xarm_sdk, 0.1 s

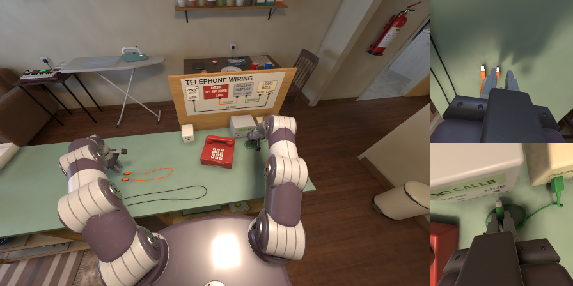R 625 -343 37, 43 -1 -91, -2 -100 0, 14. L 506 471 59, 0 0 -100, 100 -7 0, 22. Base. Camera 20 -10 778, 64 -9 -77, -14 -99 0
right.set_servo_cartesian([625.5, -343.4, 36.7, 179.8, -25.2, -0.9])
right.set_gripper_position(125)
left.set_servo_cartesian([505.7, 470.9, 58.6, -179.9, 0.1, 86.2])
left.set_gripper_position(197)
base.move(0.0, 0.0, 0.0)

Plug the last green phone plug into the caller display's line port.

right.set_servo_cartesian([638.5, -344.7, 39.0, 179.9, -24.6, -0.9])
right.set_gripper_position(0)
base.move(0.2, 0.0, 0.0)
